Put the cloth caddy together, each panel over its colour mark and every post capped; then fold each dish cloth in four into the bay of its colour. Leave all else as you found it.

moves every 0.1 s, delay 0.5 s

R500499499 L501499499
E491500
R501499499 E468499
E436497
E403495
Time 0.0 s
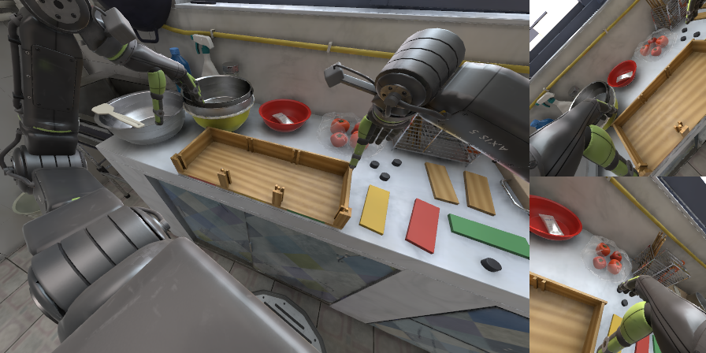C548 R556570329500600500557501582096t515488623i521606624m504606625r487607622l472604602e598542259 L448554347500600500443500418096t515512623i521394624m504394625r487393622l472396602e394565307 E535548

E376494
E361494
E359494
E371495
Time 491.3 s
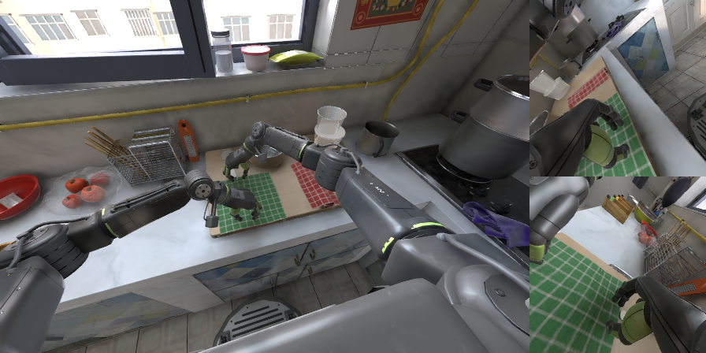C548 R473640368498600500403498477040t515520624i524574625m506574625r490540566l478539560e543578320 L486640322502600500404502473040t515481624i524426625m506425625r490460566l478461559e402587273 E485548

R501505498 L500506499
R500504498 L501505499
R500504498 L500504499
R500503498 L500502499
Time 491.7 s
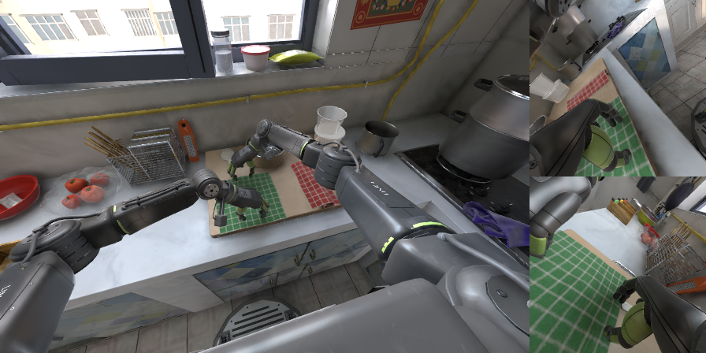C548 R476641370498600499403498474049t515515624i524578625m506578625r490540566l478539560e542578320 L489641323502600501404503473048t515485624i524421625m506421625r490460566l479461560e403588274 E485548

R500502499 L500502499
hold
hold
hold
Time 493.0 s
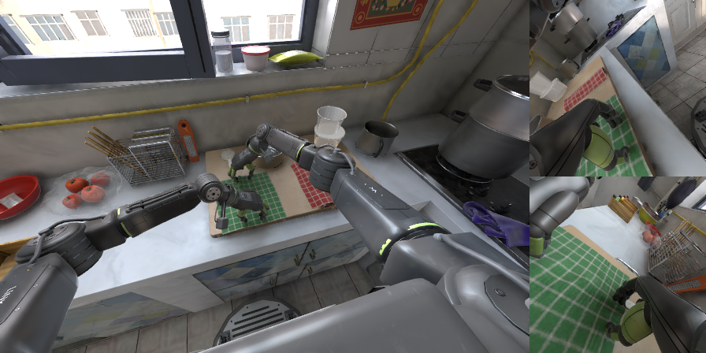C548 R476644370498600500403498474027t516529623i523571625m506571624r490540564l479539557e539580319 L489644323502600501404502473032t515474623i523427624m506426624r490460564l479461558e404590274 E485548

Rt499486502m500503501r500500502l500500502 Lt500501501r500500497l501499498
Rt499488501 Lt500502501l500499498
Rm500501500 Lr500499499
Rt500498501m500499500 Li500501500r500499501l500500501
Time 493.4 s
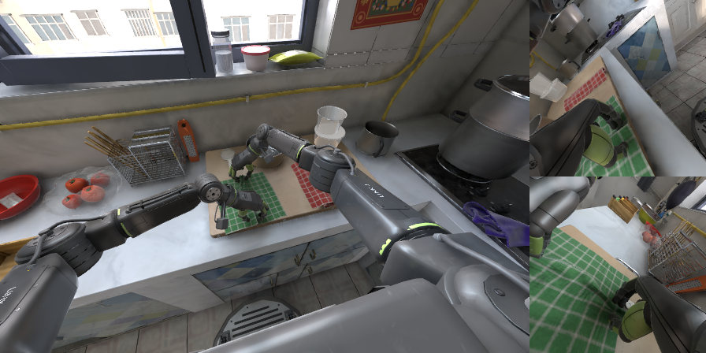C548 R475645370498600499403498474024t516531622i523569624m506570624r490540564l479539557e539580319 L489644323503600501404503473026t515471623i523430625m506430624r490459563l479460558e404590274 E485548

Rt501507500i500498500m500497499r500501499l500500499 Lt500504501i500500501r500500502
Rt501516497i499494499m500493498r500500497l500500498 Lt500507501i500498500m500498501r500501504l501501503
Rt502524494i499490498m500490497l501500497 Lt500508501i500497500m500497501r500501504l500502503
Rt502518496r500500497 Lt500508501r500500502l500501503
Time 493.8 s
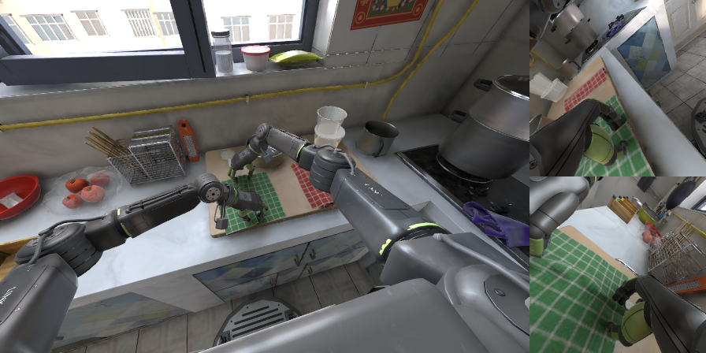C548 R475644370498600500403498474041t515519624i524575625m506574625r490540566l479539560e539580319 L489644323503600501404503473025t515470623i524430625m506430625r490460560l479460555e404590274 E485548

Rt501505499i500497500m500497500r500500497l501501497 Lt500508501i500497500r500500502
Rt499496502r500500497 Lt499508501i500499500
Rt499494502i500501501m500501501l500500499 Lt499506501i500502500m500502500
Rt499492502i500503501m500503501r500500502l501500501 Lt500502501i500501500m500501500
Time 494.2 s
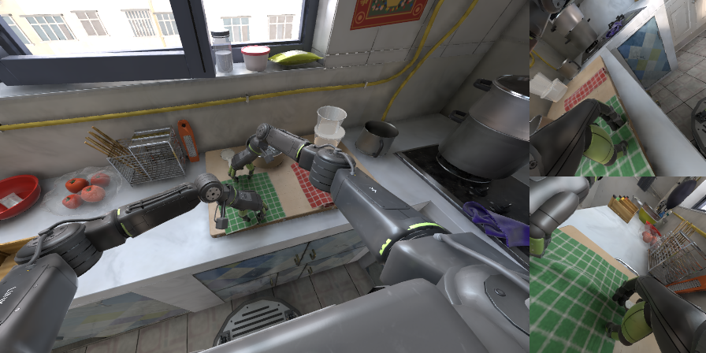C548 R476645370498600500403498474021t515532622i523569624m506568623r490540564l479539558e539580319 L489644323503600501404503473029t515473624i524429625m506429625r491460564l479461558e404590274 E485548

Rt499489503i501504502m500505502r499501504l500499504 Lt501495500i500502500m500503499r500500499l500500499
Rt499488503i501505502m500505502r500500504 Lt501489498i500504499m500505498r500500497l501500497
Rt500488502i501504501m500504501r500500502l500500503 Lt500501500i500501500m501500500r499500500l500500501
Rt500489502i500503500m500503501r500500502l500500501 L500502499
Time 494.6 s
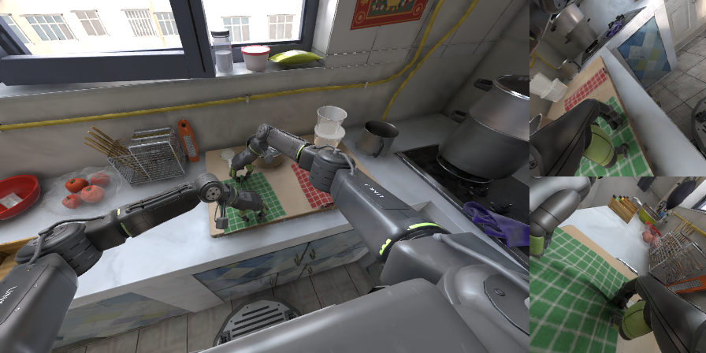C548 R476645370498600499403498474014t516537621i523566624m506565623r491540561l479540555e539580319 L489644323503600501404503473034t515477624i524427625m506428626r491460566l479461559e404590274 E485548

Rt500490501l500500501 Lt500508501m500497501r500500502l500500502
Rt500491501i500500499m500501500 Lt500508501
Rt500498501i500497500m500498500 Lt501500500i500501500m499502499
Rt500505500i500497500m500497499 Lt501491498i500504499m500505498r500499498l500500498
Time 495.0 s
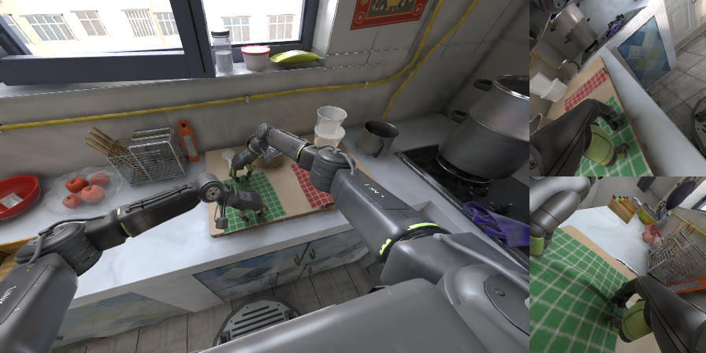C548 R475644370498600499403498474026t515529624i524569626m506569625r490540565l479539559e539580319 L489644323502600501404502473025t515471624i524431625m506432624r491460564l479461558e404590274 E485548

Rt501514497i499494499m500493498r500500498l500500498 Lt502483496i499508498m500509497r500500497l501500497
Rt502522494i499490498m499490497r500500497l501500497 Lt502481495i499509498m500508498r500500497
Rt502522493i499489497m499490497r500500497 Lt502479492i499511497m499510497r500500497l501499497
Rt501513496r500500497l501501497 Lt501488495i499508498r500500497
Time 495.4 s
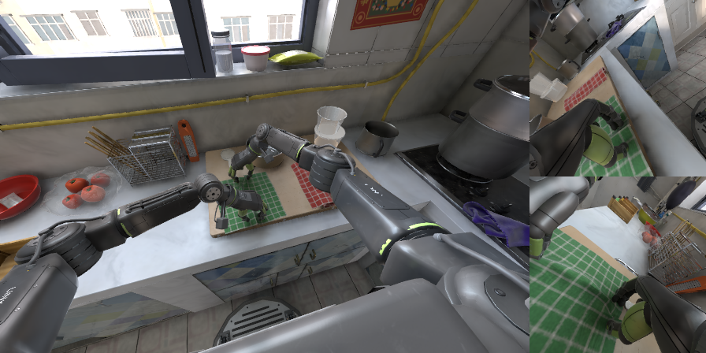C548 R475644370498600500403498474033t515523624i524571625m506571626r490540566l479539560e539580319 L489644323503600501404503473030t515475624i524430625m506429625r490460566l479461560e404590274 E485548

Rt500505499i500497499m500496499r500500497 Lt500495499i500505499m500504499r500500497l500500498
Rt500502500i500498500m500497500r500500497l500500498 Lt500498500i500504500m500503500r500500497l500500498
Rt500503500i500497500m500496500r500500497l500500498 Lt500495499i499505499m500505499l500500498
Rt501505498i499495499m500495499l500500498 Li499505499m500505499r500499497l500499498
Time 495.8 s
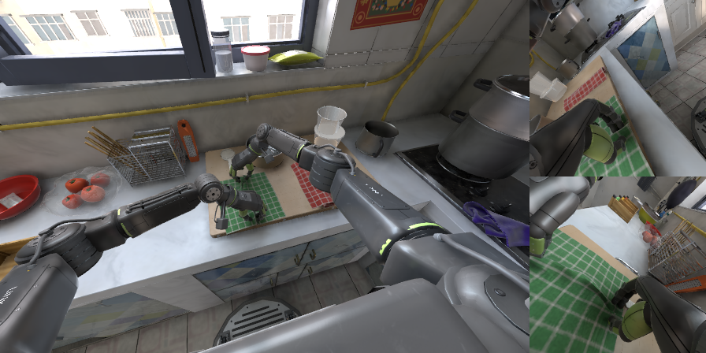C548 R476645370498600499403498474008t516540621i523562624m506562623r490540564l479539558e539580319 L489644323503600501404503473004t517457619i523438623m506439622r490460563l479461557e404590273 E485548

Rt501509497i499494498m500494498r500501497l500501498 Lt500493498i499506499m500506499l500499498
Rt501510496i499493498m500493497l500501498 Lt501492497i500507498m500506498
Rt501513495i499491498m500491497 Lt501488495i499509497m500508497r499499499l500499499
Rt502520490i498487496m500488495r499501499l500501499 Lt502483492i499511496m500510495
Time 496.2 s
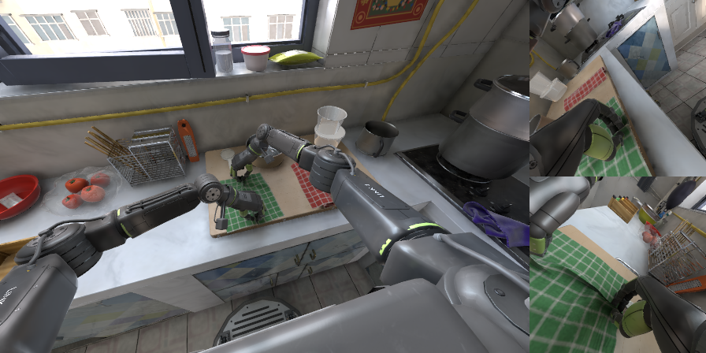C548 R476645370498600499403498474002t516543620i523560623m506560623r490540560l479540555e539580319 L489644323503600501404503473000t517456620i523440623m506441623r490460559l479460554e404590273 E485548

Rt503522489i498486495m499487494l500501499 Lt502481491i498512496m499511495r499499499
Rt503523489m499486494r500501499 Lt502479489i498514495m499512494r500498499
Rr500502499 Lt502478489m499513494
Rt503523488i498485494 Li498515495
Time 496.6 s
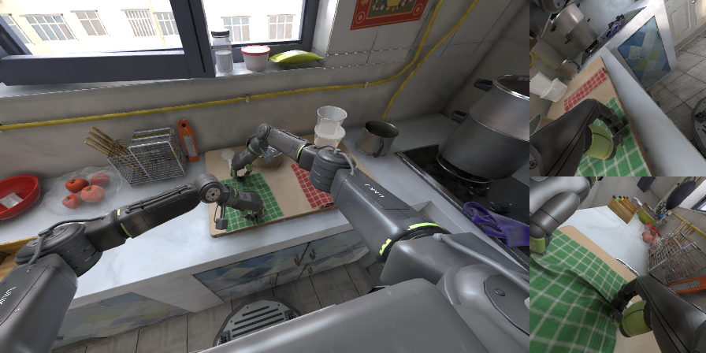C548 R475644370498600499403498474000t516543621i523559624m506559623r490541557l479541552e539580319 L489644323503600501404503473000t517456620i523441624m506442623r490459557l478459552e404590273 E485548

Rt503524488i498484494m499485493 Li497515494m499513493
Lt502477488i497516494m499514493
hold
hold
Rt502525487i497483493m499484492 Lt503476488m500514493
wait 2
Rm495484493 Lt502475487i498517493m499515492
hold
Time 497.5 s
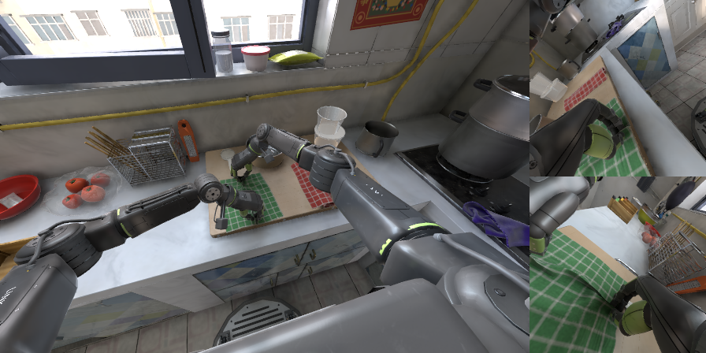C548 R475644370498600500403498474000t517544621i524559625m507558624r490543556l478542551e539580319 L489644323503600501404503473000t517456621i523442625m505443624r490457556l478458551e404590274 E485548

R503501499 L501500499t502475487
R503499499500501499500m500484492 L501498499
R502496498500502499500 L501496499500500501500
R502493498500502499500 L501492499500500502500
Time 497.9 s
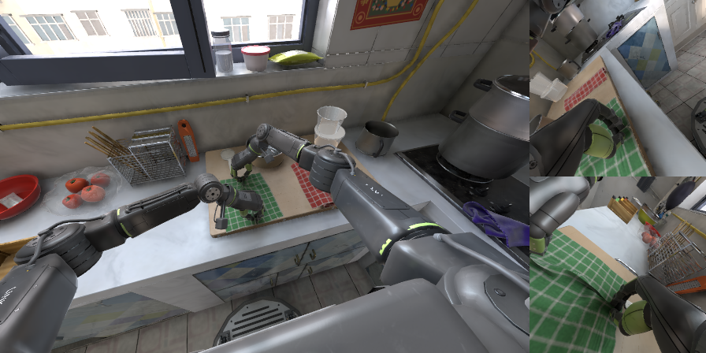C548 R475644370498600500403498474000t518543621i524559625m509558625r490543556l478542551e539580319 L489644323503600501404503473000t517455621i523442625m507443625r490457556l478458551e404590274 E485548

R501490499501502499500 L502490499t501474486i495518493
R501488499501503499500t502524487m503492495 L502489499
R502486498 L503487499m496516492
R504485498500501499500i496483493m501491495 L505485500499500501500
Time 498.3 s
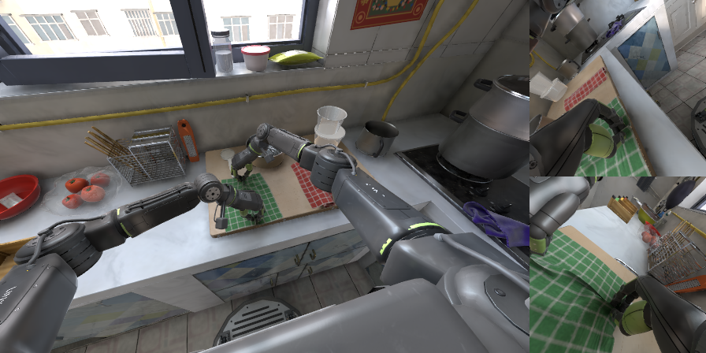C548 R476644370498600499403498475000t517545621i524558625m503551622r490543556l478542551e541580319 L489644323502600501404502473000t519455621i525442625m510443625r490457556l478458551e404589273 E485548

R506483500m499489494 L506483500
R507481500t500524487i496482493 L507482500i497519492
R508480500 L508481499
R508481499 L508481499t501473486
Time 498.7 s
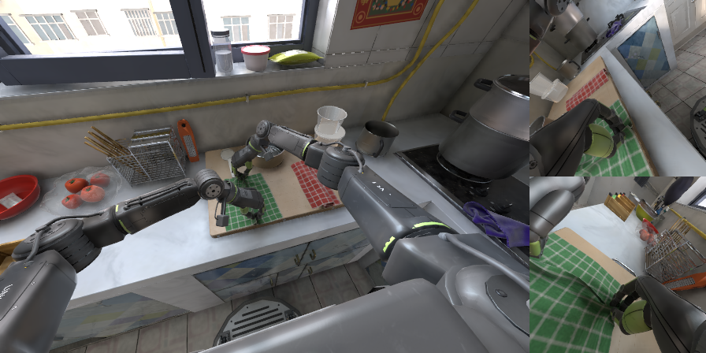C548 R476639370500600500402500479000t519546621i525559625m506552623r490543556l478542551e545578320 L489639323501600501404501473000t518456622i523441626m510444625r490457556l478458551e404587275 E485548

R508481500t500525487 L508480500
R507480501 L507480501e505488508
R508481501i495481493 L507480501m495516491
R508481500t500525486m498488493e506489502 L507480500
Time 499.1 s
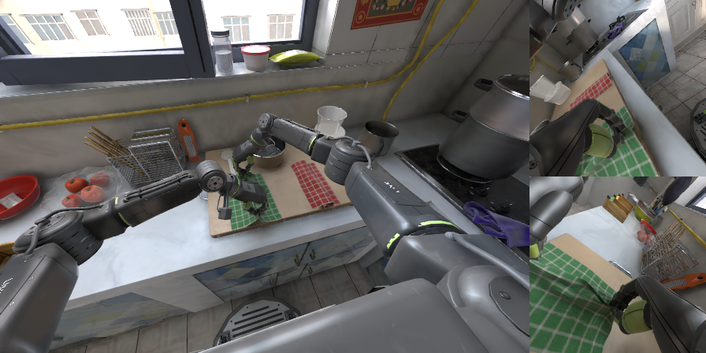C548 R479632370500600500402501479000t520546621i525559625m506552623r490543556l478542551e550575321 L492632323500600500404500473000t519456622i525442626m510444625r490457556l478458551e406584278 E485548

R507481500e505488502 L508480500
R506484500t500526486m500489494 L507482500m497517491
R503490499i494480492m502494497 L505487500
L503492499t502473485
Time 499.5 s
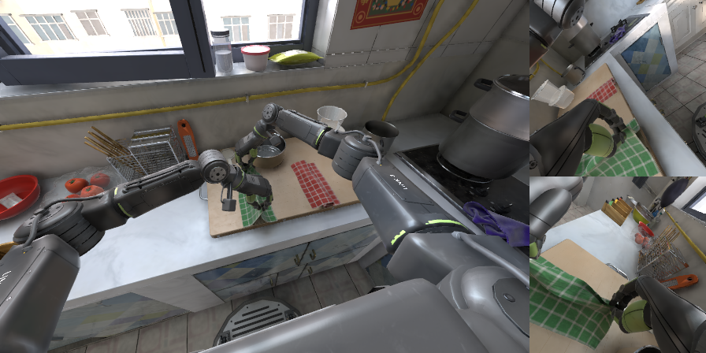C548 R483624371501600500402501479000t520546622i526559626m507552623r490543556l478542551e554571322 L495624324500600500404500473000t519456622i525442626m509444625r490457556l478458551e407579281 E485548

R498502499m501493496 L499500497m502508495
R495507498i496479491 L495506496
R492509497 L492509495
R490508497 L490509495
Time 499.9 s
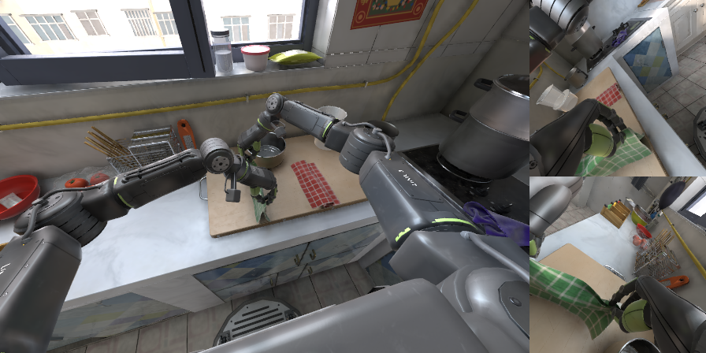C548 R485618371500600500402500479000t519547622i524559626m504547621r490543556l478542551e556567323 L498616325500600500404500473000t518454622i525443626m502452622r490457556l478458551e409576283 E485548

R488508496i499478491 L489509494
R488508496 L488510494
R488508496 L489510494
R488508496 L489509495
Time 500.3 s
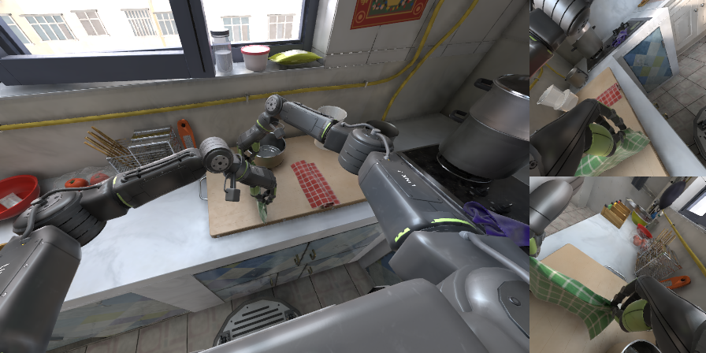C549 R483621371501600500402500479000t518547622i521560626m503547621r490543556l478542551e555569322 L497618324500600500404500473000t518454622i525443626m502452622r490457556l478458551e408577282 E485548

R489508496 L489508495
R489508496 L488509494
R489507497 L488509494
R488507497 L488509494
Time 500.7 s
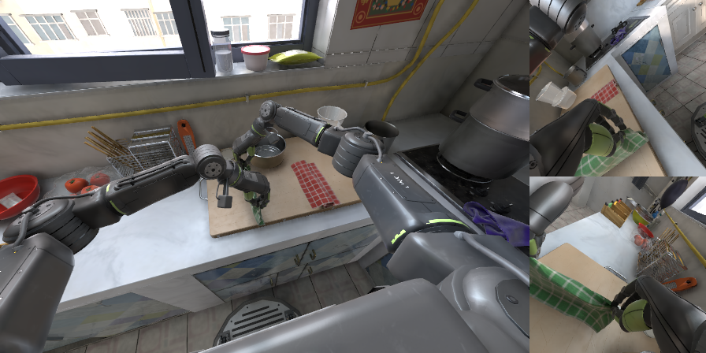C548 R478625369501600500402500479000t518547622i521560626m503547621r490543556l478542551e551571322 L491623323500600500404500473000t518454622i525443626m503452622r490457556l478458551e405579279 E485548

R488506496 L489508494
R489506496 L489508494
R488506496 L489508494
R489507497 L489509495
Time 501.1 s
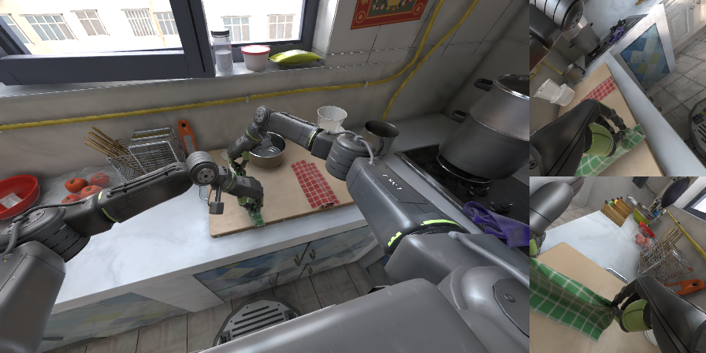C548 R473629368501600500402501479000t518547622i521560626m503547621r490543556l478542551e547573322 L486627321500600500404500473000t518454622i525443626m503452621r490457556l478458551e401581275 E485548

R489507497 L489509495
R489507496 L489509494
R489507496 L489509494e492501492
R490507496 L489509495e493500493
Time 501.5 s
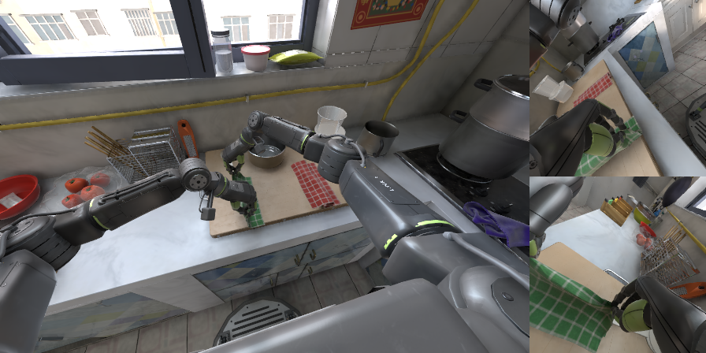C548 R469632367501600500402501479000t518547622i521560626m503547621r490543556l478542551e543574321 L482630320500600500404500473000t518454622i525443626m503452622r490457556l478458551e397582272 E485548

R490507496 L490508496
R491507497 L491507495
R492506497 L491507495
R492504497 L492506496
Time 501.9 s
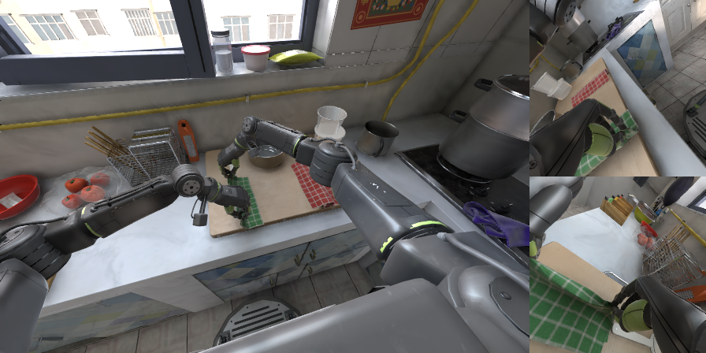C548 R464635365501600500402501479000t518547622i521560626m503547621r490543556l478542551e538576320 L477634319500600500404500473000t518454622i525443626m502452622r490457556l478458551e394584268 E485548

R492504497 L493505496
R492504497 L492505495
R493504497 L492505495
R494504497 L493504496
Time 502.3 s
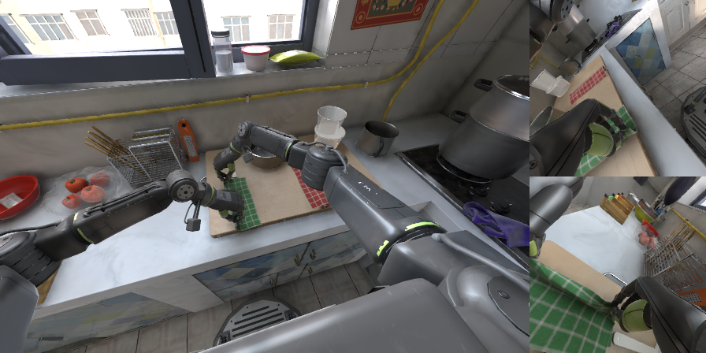C548 R459639364501600500402501479000t518547622i521560626m503547621r490543556l478542551e533577318 L472638317500600500404500473000t518454622i525443626m502452622r490457556l478458551e392584265 E485548

R496502498 L495503497
R498501498 L497502497
hold
R501499499 L501500498
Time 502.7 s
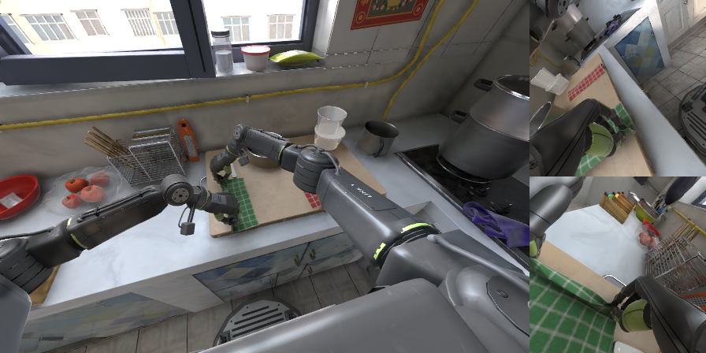C548 R456641363501600500402501479000t518547622i521560626m503547621r490543556l478542551e528578317 L469640317500600500404500473000t518454622i525443626m502452622r490457556l478458551e390585263 E485548

hold
hold
R500499499501502497500 L500500498501500496500
R499499498503504494500 L499500497502500492500
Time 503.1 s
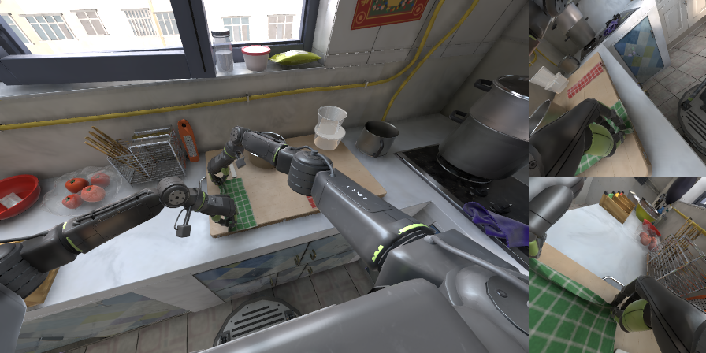C548 R454642363501600500402501479000t518547622i521560626m503547621r490543556l478542551e526578316 L467641316500600500404500473000t518454622i525443626m502452622r490457556l478458551e389585261 E485548

R498499497504505491500 L497501496503500488500
R498498498504506489500 L496502496504500486500
R497498498505506488500 L496502497504500485500
R497499497505506488500 L497501497504500485500
R497499498505507488500 L497501497504500485500
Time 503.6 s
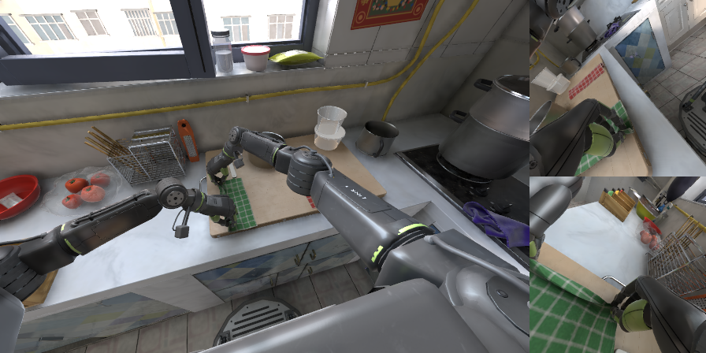C548 R454642362505600501402505482000t518547622i521560626m503547621r490543556l478542551e525578316 L467641316506600502404506473000t518454622i525443626m503452622r490457556l478458551e387587259 E485548

R497499498505506489500 L497502497504500485500t501475486
R498498498504504493500t500516492i500484494m502498499r500499502l500499501 L496502497504500486500t500482492i496514495m503504498r500501502l500501501
R499498498502502497500t498499499i501493497m503506502r500499504l500499503 L497502497504500487500t498500499i498503498m503495501r500501503l501502503
Rt496480503i502508499m503520504r500497507l501498507 L498501498502500492500t497518502i499491499m503482503r500502508l501502507
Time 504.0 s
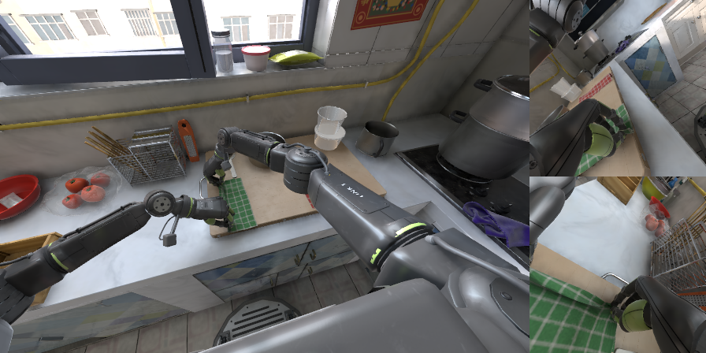C548 R453643362522597506403522491000t518547622i521560626m503547621r490543556l478542551e521575315 L466641316527596508407528474000t518454622i525443626m503452621r490457556l478458551e385592250 E485548

R501497499t495477503i500510499m502522504r500498507l501499504 Lt497514502i499497499m502488503r500502507
R502495499500501501500t494476502i500511499m502521503r500499505 L500499499t497521502i499489500m501481503
R503492497500502503500t498491500i500504500m501507501l500500502 L500497499t499510501i500493501m500491501r500500502l500500502
R504489497499502505500t500499500m499500500r500500502 L499493499499499503500m500495500r500500502
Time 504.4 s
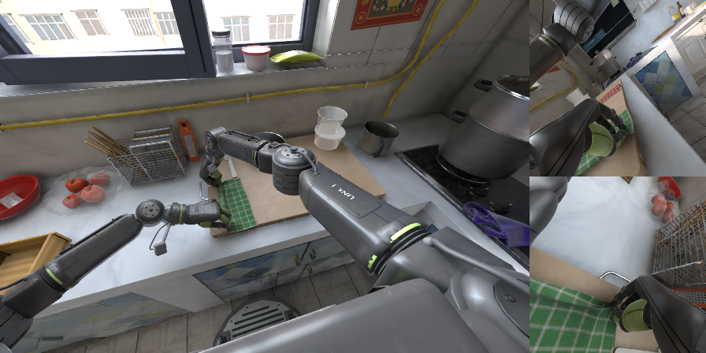C548 R452642362533594509406533498000t520546622i523560626m504548621r490542558l478541552e515573313 L465642315546588513415547477000t518454622i525442626m505450622r490458558l478460553e386599242 E485548

R505486498499503506500t501499500i500503501m499501500 L499488499498497505500t500505501i500497501m500499500e491484505
R505485498499503507500i500503500l500500501 L498485499497497506500t500502500i500498500m500499500
R506484498499503507500t500498500 L497484499497497507500
R505484497499503507500 L497484499497497508500
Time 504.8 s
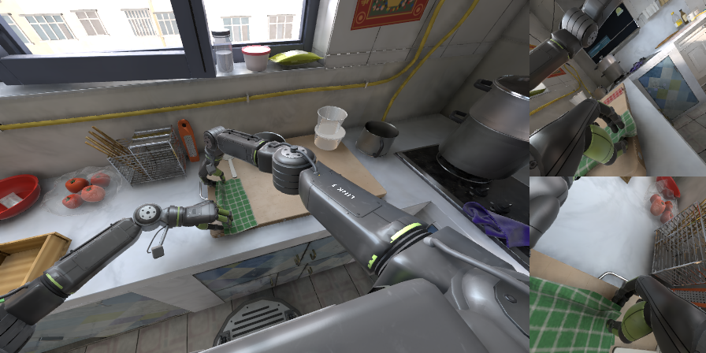C548 R452640361530595508405531500034t514522624i523570625m507571626r490540565l478540558e518572314 L465641315547587513416549477029t515475624i524431625m506430625r490459565l479461559e386600241 E485548

R505484497499503507500 L497484499497497508500t500502500i500498500m500498500
R505487497499503506500 L498486499497497506500
R504490498499502504500l501499501 L499489499497498504500
R503494498499501502500 L500494499499499503500
